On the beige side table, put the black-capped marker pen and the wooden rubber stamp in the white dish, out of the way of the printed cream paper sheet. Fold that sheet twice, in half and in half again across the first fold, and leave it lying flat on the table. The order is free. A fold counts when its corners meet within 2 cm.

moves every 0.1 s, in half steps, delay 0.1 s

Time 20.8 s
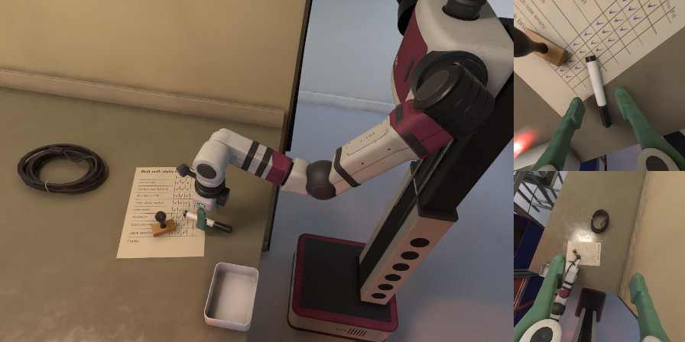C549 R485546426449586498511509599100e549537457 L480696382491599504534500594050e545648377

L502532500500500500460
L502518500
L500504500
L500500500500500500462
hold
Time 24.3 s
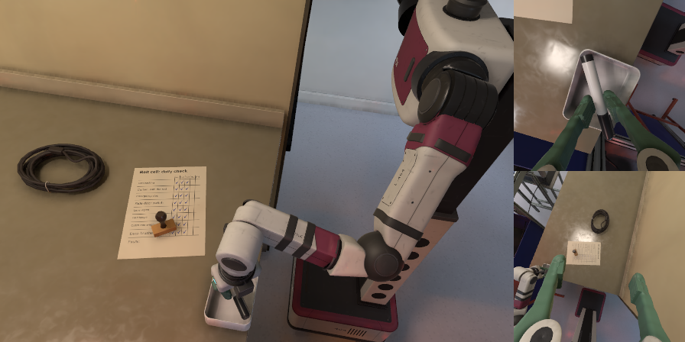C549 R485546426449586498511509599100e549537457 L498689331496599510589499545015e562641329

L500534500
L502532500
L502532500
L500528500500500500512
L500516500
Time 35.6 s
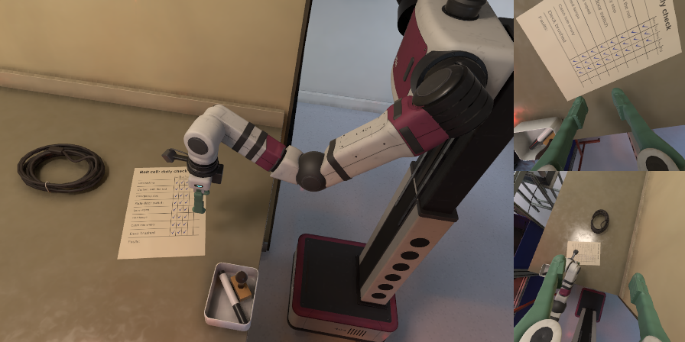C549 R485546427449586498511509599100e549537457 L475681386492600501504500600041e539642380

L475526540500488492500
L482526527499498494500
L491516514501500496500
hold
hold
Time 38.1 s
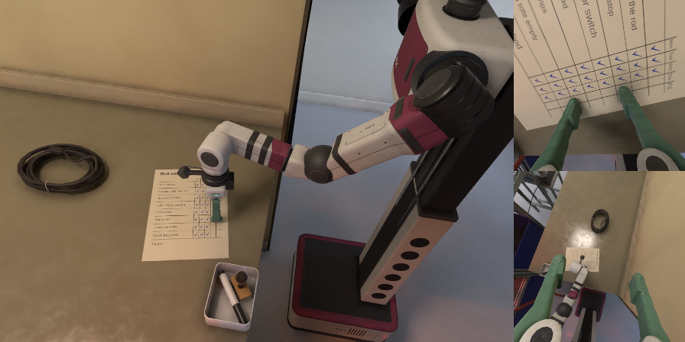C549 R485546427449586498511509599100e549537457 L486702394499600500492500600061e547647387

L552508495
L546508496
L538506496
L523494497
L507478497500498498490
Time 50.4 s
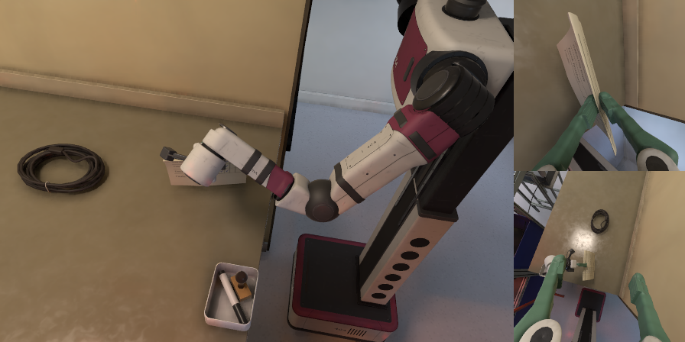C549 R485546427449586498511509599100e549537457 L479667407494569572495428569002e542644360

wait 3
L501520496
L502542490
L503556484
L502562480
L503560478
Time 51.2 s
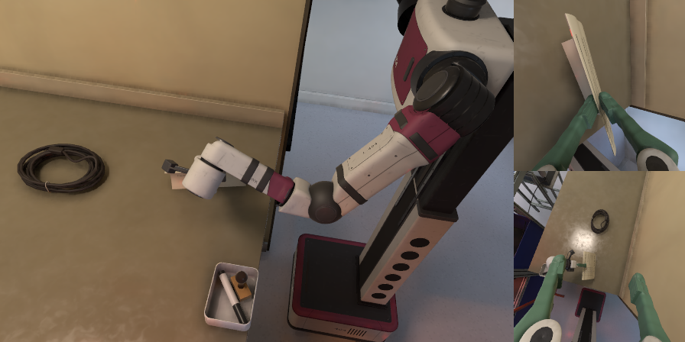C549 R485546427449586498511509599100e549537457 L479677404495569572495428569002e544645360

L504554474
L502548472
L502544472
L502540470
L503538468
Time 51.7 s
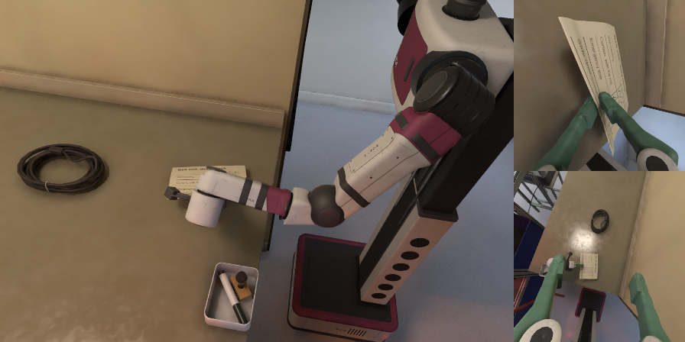C549 R485546427449586498511509599100e549537457 L480691397495569572495428569002e545646358

L502534472
L503528478498500500540
L502514492490500500540
L499502504480500498540
L499494512472500498540
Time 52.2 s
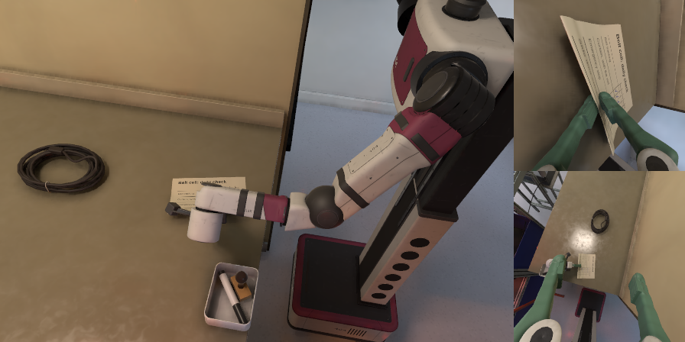C549 R485546426449586498511509599100e549537457 L480698391495573569495431572002e544645357

L501492516466500497540
L499494514462500496540
L498496508462500496535
L500500502462500498500
L500504498462500498500
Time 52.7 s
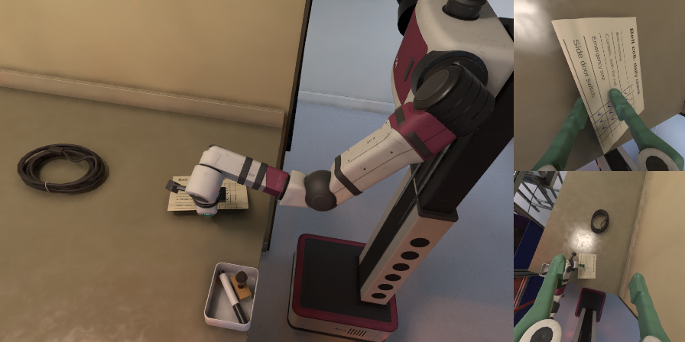C549 R485546427449586498511509599100e549537457 L480696394497591541493459591038e543646369

L501504496462500496500
L501504496462500496500
L501502496462500496500
L501494494466500497540
L501462494478504499540
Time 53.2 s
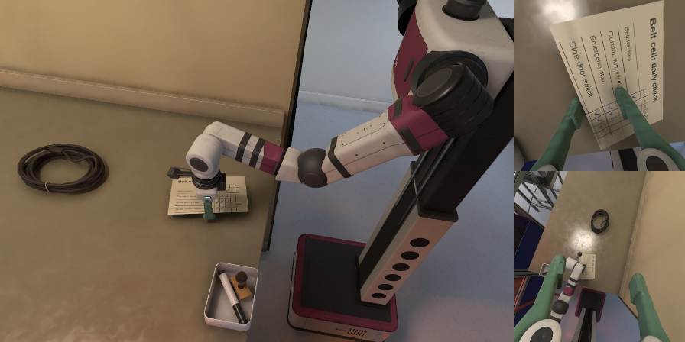C549 R485546427449586498511509599100e549537457 L480697393500600507492493599050e541644382

L501438496492510500540
L501452496498530500540
L501480496500550498540
L500494498500560498533
L500498498500562500500
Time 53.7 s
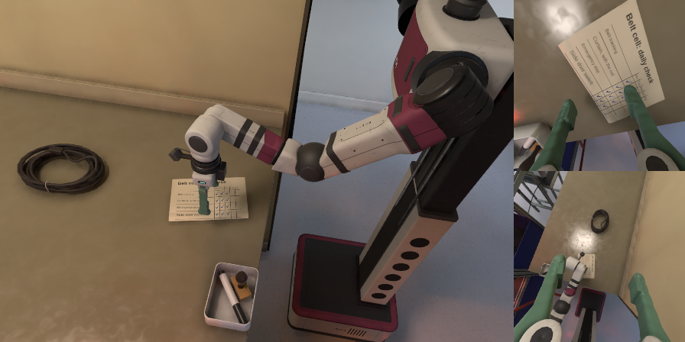C549 R485546426449586498511509599100e549537457 L480687392500600500520500598081e540642385

L500498498500562500500
L501498496500562500500
L501498496500562500500
L501500496500562500500
L501500496500562500500
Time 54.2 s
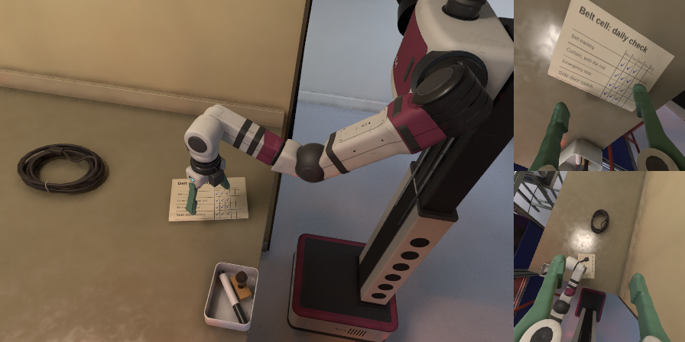C549 R485546427449586498511509599100e549537457 L480687391500600500572500569100e540642385

L501500496500560500500
L501500496500558500500
L501500496500552500500
L500500498500542500500
L500500498500532502500
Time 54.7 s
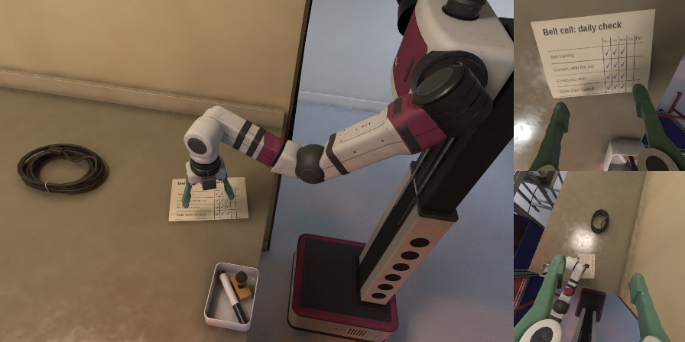C549 R485546427449586498511509599100e549537457 L480687390500600500597500522100e540642384

L500498498500522502500
L500500500500512500500
L500500500
hold
L500500500500500500500
hold
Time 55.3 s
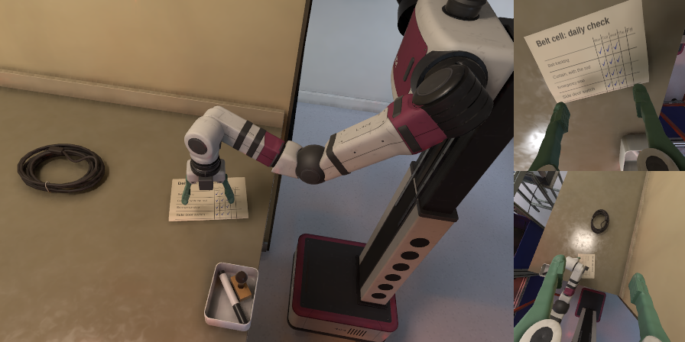C549 R485546427449586498511509599100e549537457 L480687390500600500600500508100e540643384

L504502501
L515514499
L527528498
L536540495500498500500
L538546496
L527546498
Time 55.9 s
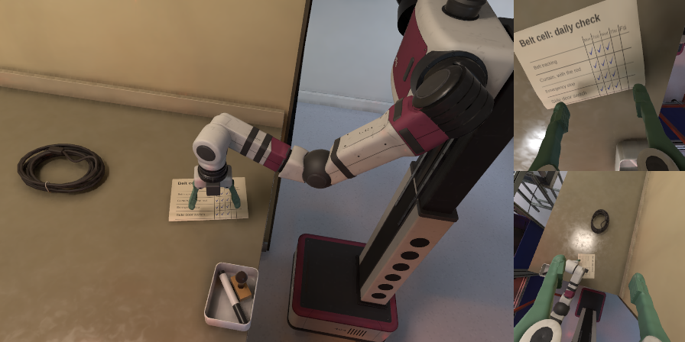C549 R485546427449586498511509599100e549537457 L485693389500600500600500508100e545647384

L513542499
L502538500
L500534500
L500520500
L502514500
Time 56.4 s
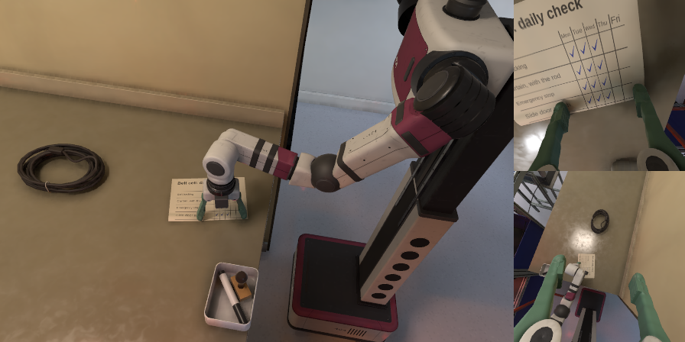C549 R485546427449586498511509599100e549537457 L489702389500600500600500508100e549649384

L502500500
L498484500
L484470499
L474466498
L464480496
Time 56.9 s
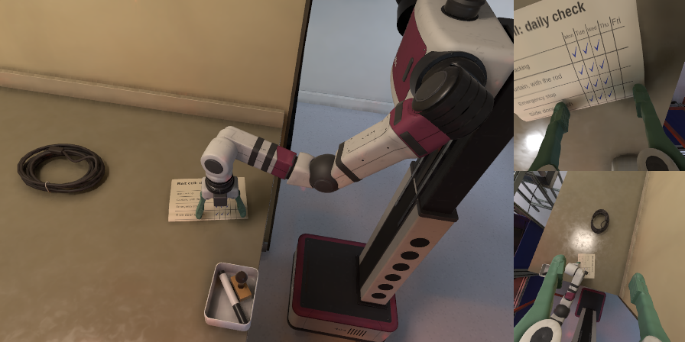C549 R484546426449586498511509599100e549537457 L487700389500600500600500509100e548649384

L460500496
L472518498
L488530497
L498532500
L502526500
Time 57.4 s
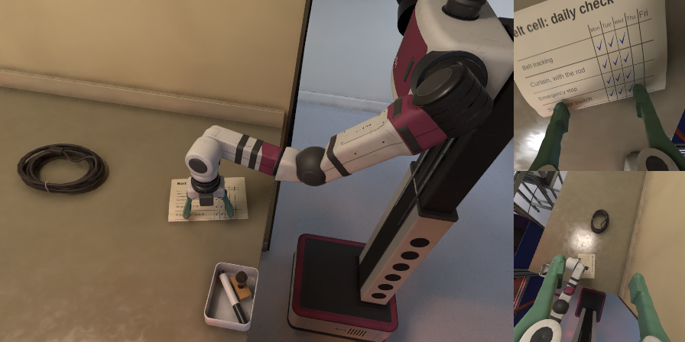C549 R485546427449586498511509599100e549537457 L480701388501600500600499509100e540643383

L504518501
L504514501
L502500500
L500484500
L486470499
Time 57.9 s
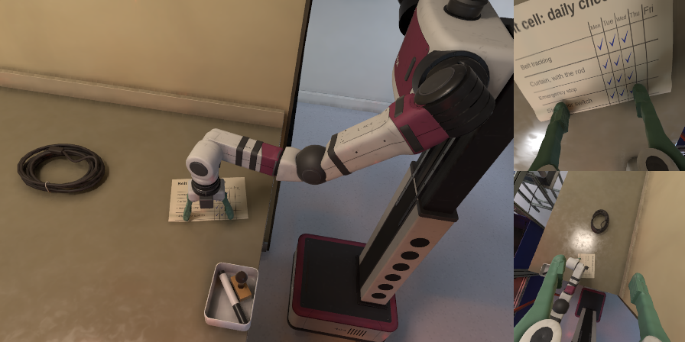C549 R485546427449586498511509599100e549537457 L480702388500600500600500509100e540643383

L474466498
L464480496
L460500496
L472518498
L488530499
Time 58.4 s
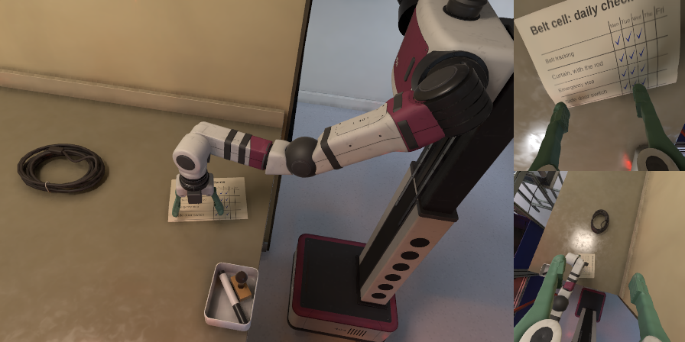C549 R485546427449586498511509599100e549537457 L472697387500600500600500509100e532635383

L498534500
L502528500
L504518499
L504514499
L500502500
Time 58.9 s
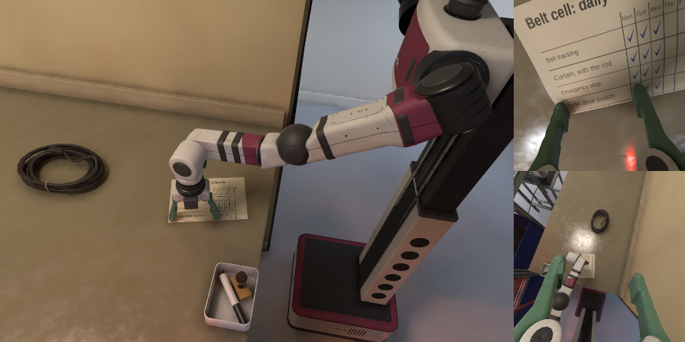C549 R486545427449586498511509599100e549537457 L471702387500600500600500508100e528630385

L502484500500500500490
L509466508500500500490
L519458518500500500490
L530464531
L536474541500500500473
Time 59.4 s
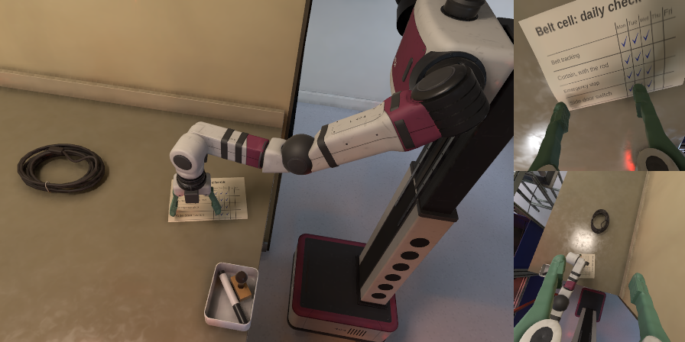C549 R484546426449586498511509599100e549537457 L472697389500600500600500509099e533636384

L531484535
L521490525
L510496512
hold
hold
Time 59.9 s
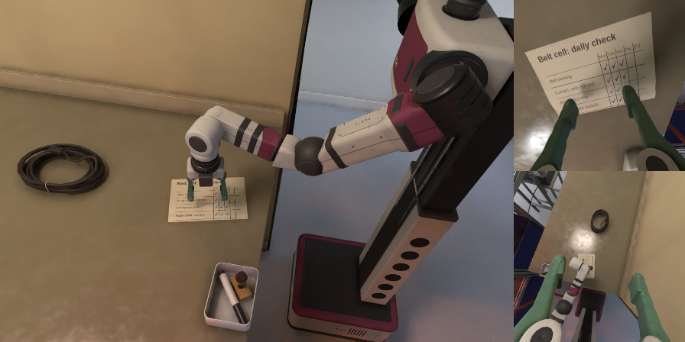C549 R485546427449586498511509599100e549537457 L479692397499600500600501509072e540641388

hold
L502516502
L500532502
L498536502
L498530500
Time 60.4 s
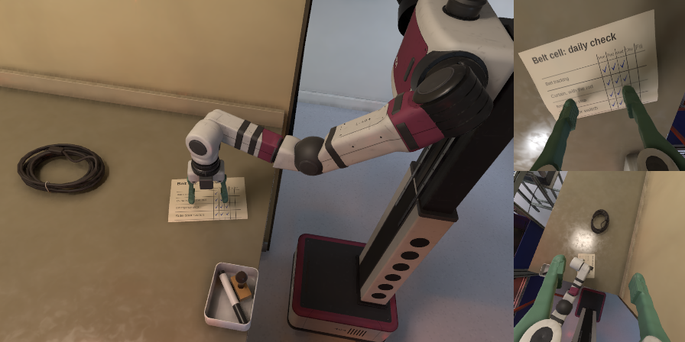C549 R485546427449586498511509599100e549537457 L479696397500600500600500509072e539641389

L498528500
L500524500
L502514500
hold
L500510498500498500490
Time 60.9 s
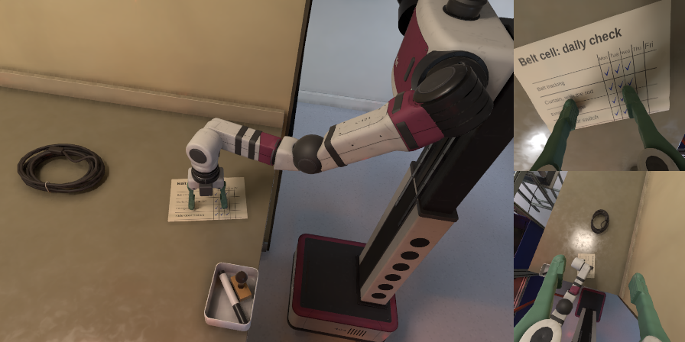C549 R485546427449586498511509599100e549537457 L479702397500600500600500509072e539640389

L500510498500498500490
L500510500500500500490
hold
L500510498500500500490
L500510498500500500490
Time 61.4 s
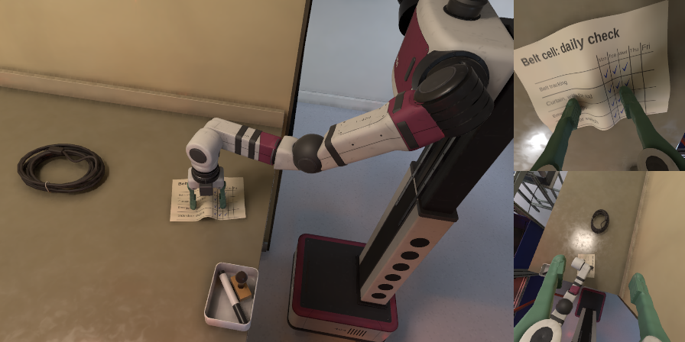C549 R486546427449586498511509599100e549537457 L479702397500600500600500509062e538640389

L500510498500500500490
hold
hold
hold
L500512498500500500490
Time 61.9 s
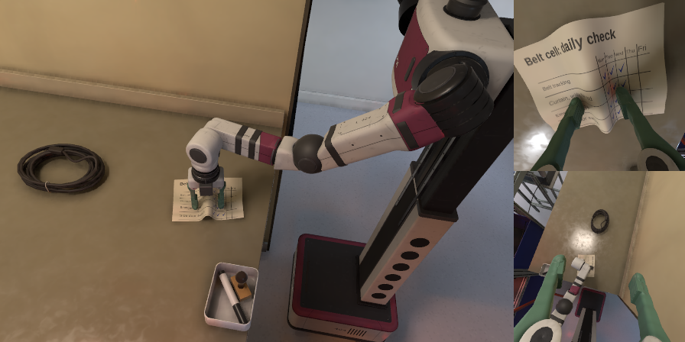C549 R485546427449586498511509599100e549537457 L479702397500600500600500509053e538640389

L500512498500500500490
L500512498500500500490
L500512498500500500493
hold
hold
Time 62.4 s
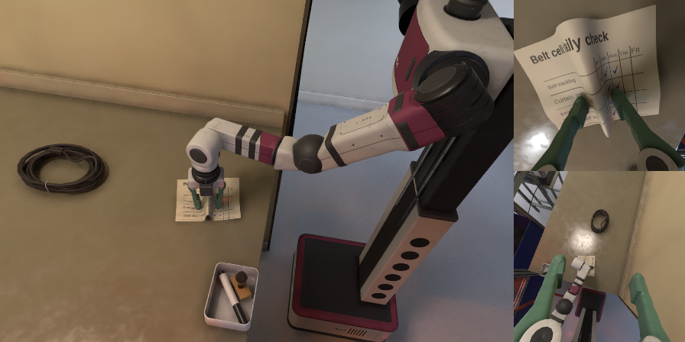C549 R486546427449586498511509599100e549537457 L479702397500600500600500509037e539640389

L500506500
L500496500
L500488500
L500482500
L502482500
hold
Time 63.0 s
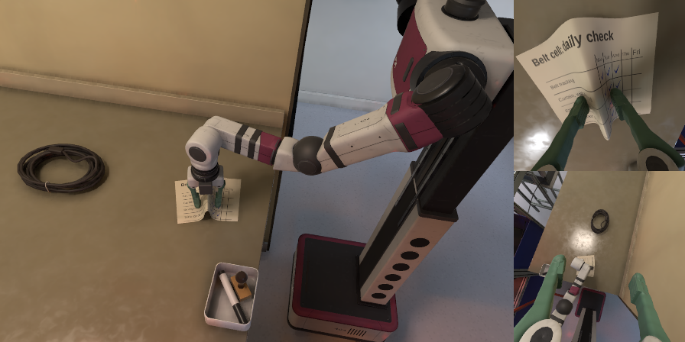C549 R484546427449586498511509599100e549537457 L478699397500600500600500509036e539641389

hold
L500502500500500500490
L498500500500500500490
L500500500500500498490
hold
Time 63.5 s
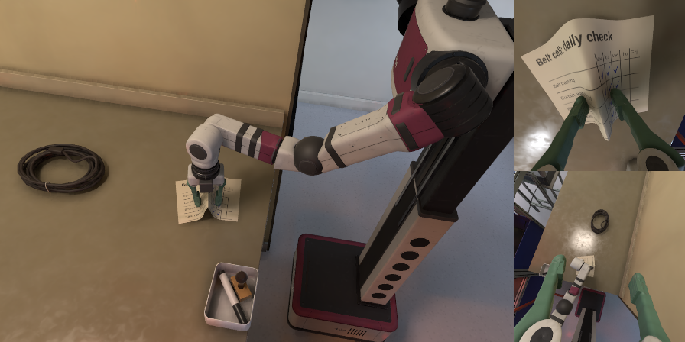C549 R485546427449586498511509599100e549537457 L479698397500600500600500509036e539641389

hold
L500500500500500502490
L500500500500500502494
hold
L500498500
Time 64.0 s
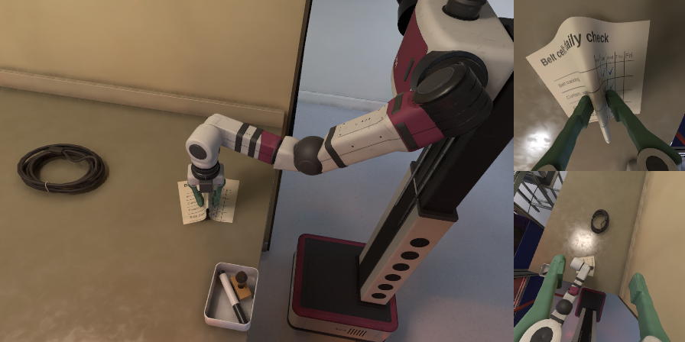C549 R485546427449586498511509599100e549537457 L479698397500600500600500509021e539641389

L500486500
L500474500
L500472500
L500474498
L500484498
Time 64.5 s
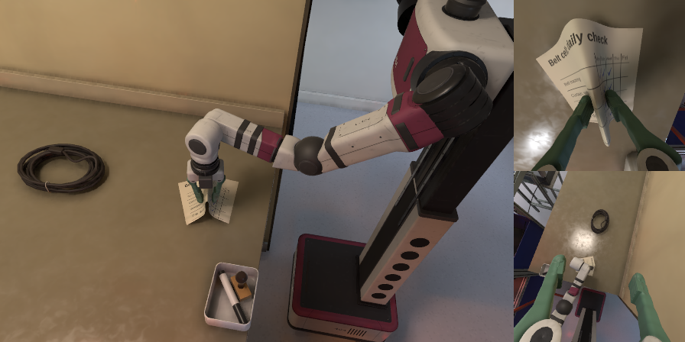C549 R485546427449586498511509599100e549537457 L479694397499600500600501509021e539641388

hold
hold
L500500500500500500490
L502500500500500500490
L502500500500500500490
L500500502500500500490
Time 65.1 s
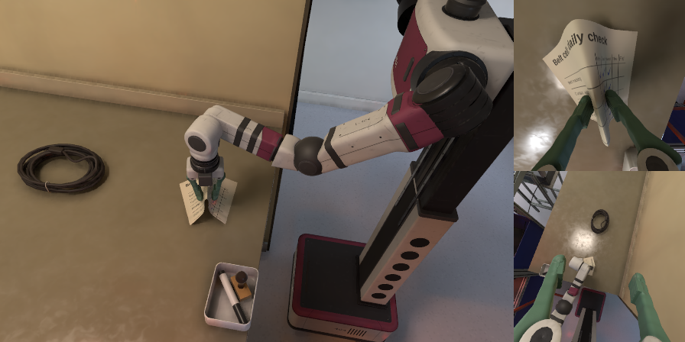C549 R485546427449586498511509599100e549537457 L479692396500600500600500509019e539641388

L500500502500500500494
L500500500500500500495
L500500500500500500495
L500500500500500500495
hold
hold
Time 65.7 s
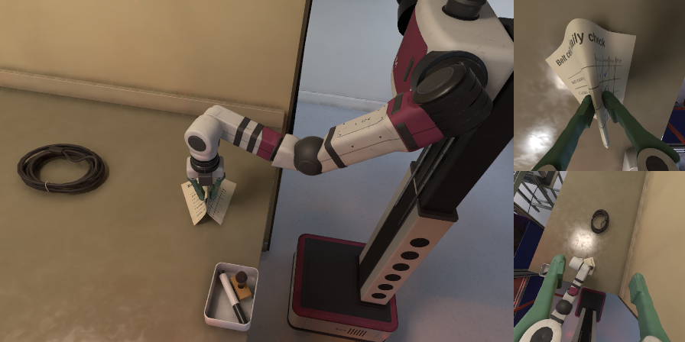C549 R485546427449586498511509599100e549537457 L479692397500600500600500509009e539641388

L500500500500500500495
hold
hold
hold
L500498498
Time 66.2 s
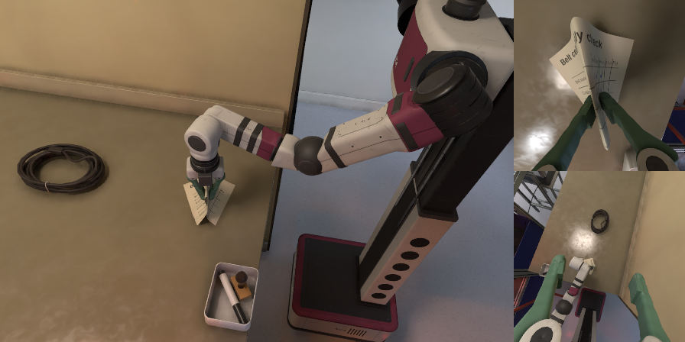C549 R485546427449586498511509599100e549537457 L479692397500600500600500509002e539641388

L498486498502502502500
L495478495503504507500
L493482494503508517500
L493492496504514528500
L493496496505518532500
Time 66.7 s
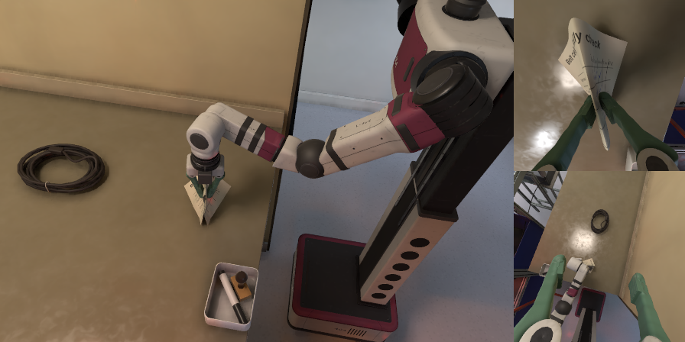C549 R485546427449586498511509599100e549537457 L478688396493600502600507505001e541643387

L491494496505518532500
L491494496503516531500
L491494496503516531500
L491494496505516532500
L491494494505518532500
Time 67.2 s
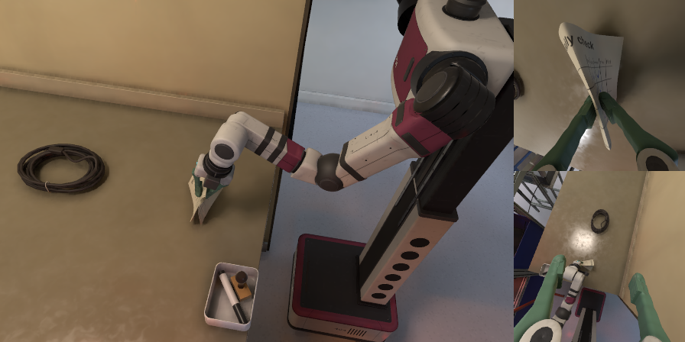C549 R485546427449586498511509599100e549537457 L475687395465593510593536491002e553651386

L491494494505518532500
L491492496505516532500
L491492496505516534500
L493492496505518532500
L493492494506516530500
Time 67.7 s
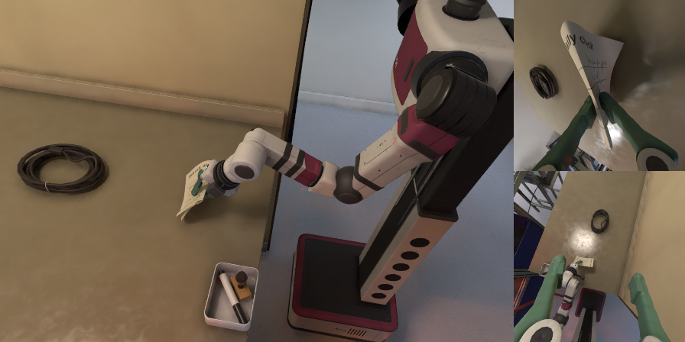C549 R485546427449586498511509599100e549537457 L472685393441578522575563479002e564657381

L493492494506514528500
L495494497504510521500
L498496498501506515500
L500498498501504506500
hold
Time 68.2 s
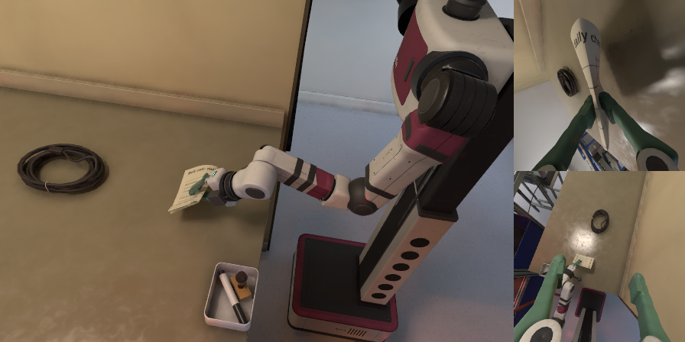C549 R485546426449586498511509599100e549537457 L471683392429562532557578474002e571660376

hold
hold
hold
hold
hold
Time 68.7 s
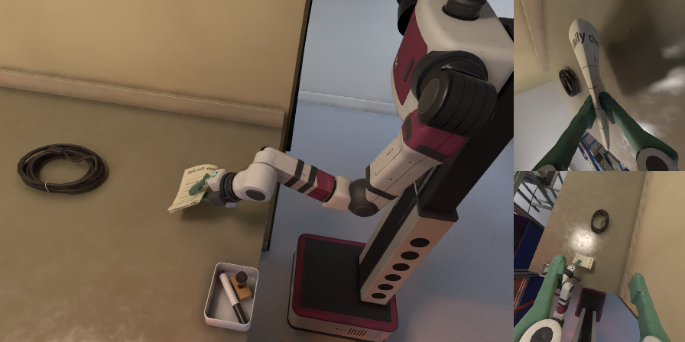C549 R485546427449586498511509599100e549537457 L471683392429562533556579474002e571660375

L500500502
hold
hold
hold
hold
hold
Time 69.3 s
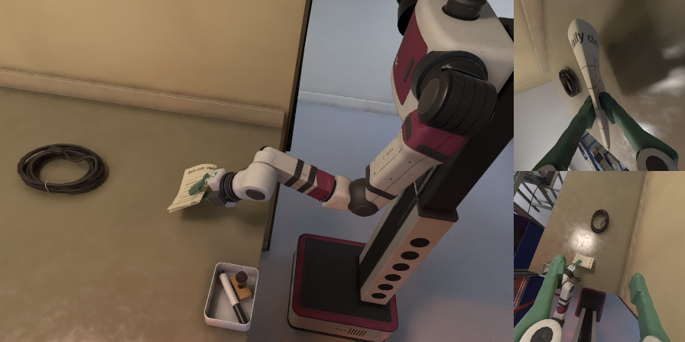C549 R485546427449586498511509599100e549537457 L471683392429562533556579474002e571660376

hold
hold
hold
hold
hold
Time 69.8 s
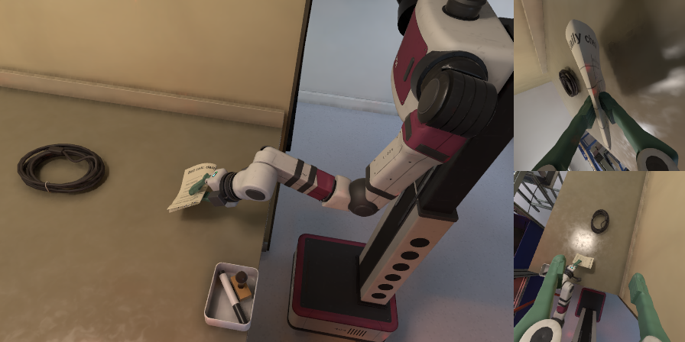C549 R485546427449586498511509599100e549537457 L471683392429562533556579474002e571660376

hold
hold
L500500500
hold
hold
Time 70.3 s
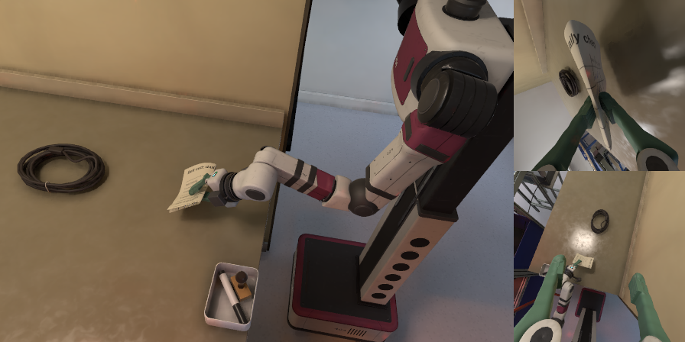C549 R485546427449586498511509599100e549537457 L471683392429562533556579474002e571660376

hold
hold
hold
hold
hold
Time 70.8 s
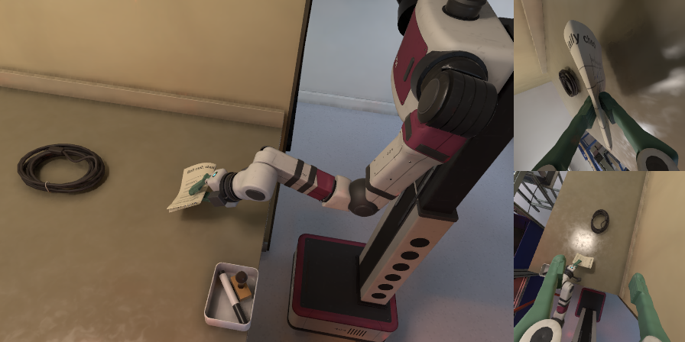C549 R485546427449586498511509599100e549537457 L471683392429562533556579474002e571660376

hold
hold
hold
hold
hold
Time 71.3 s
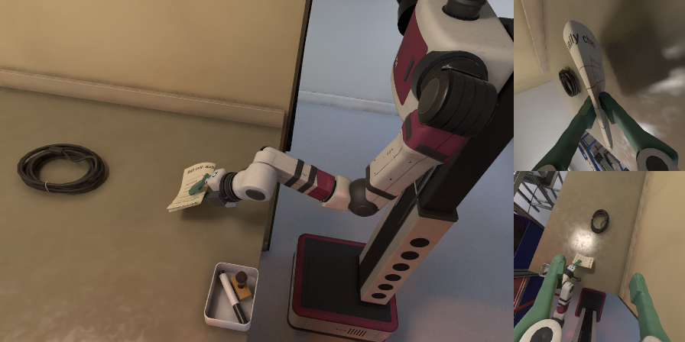C549 R485546427449586498511509599100e549537457 L471683392429562533556579474002e571660376

hold
hold
hold
hold
hold
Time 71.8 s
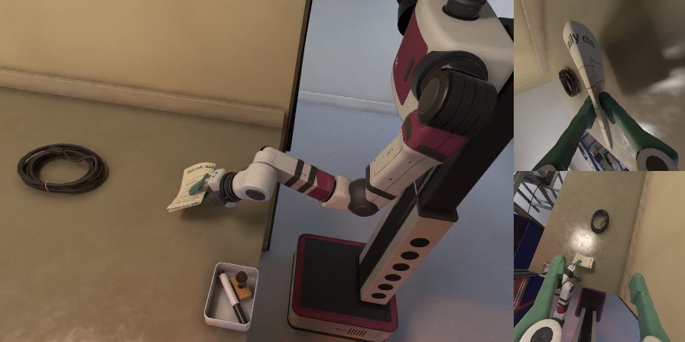C549 R485546427449586498511509599100e549537457 L471683392429562533556579474002e571660376

L502516498
L507532497
L511542494
L516546493
L520542492
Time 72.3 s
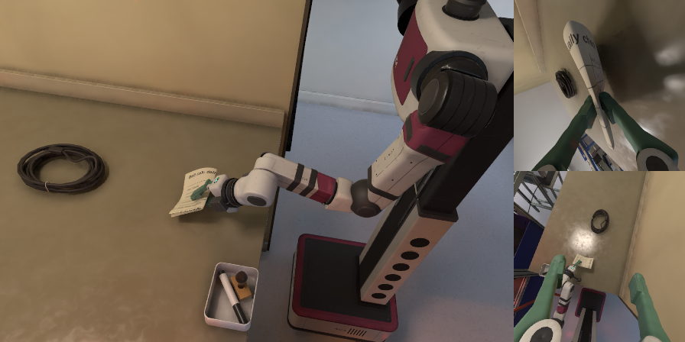C549 R485546427449586498511509599100e549537457 L472689392429562533556579474002e573660375

L522534491
L522526491
L520520492500500498540
L511506496496500491540
L502494498492500482540
